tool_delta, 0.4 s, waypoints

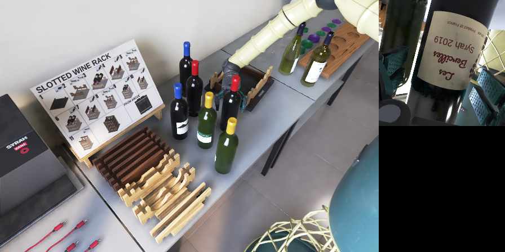R 181 777 741, -9 20 -98, 100 0 -9, 101. Base. Camera 1708, 0 77 63, 100 0 0

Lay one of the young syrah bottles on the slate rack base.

R500500505500500500500 B500500500
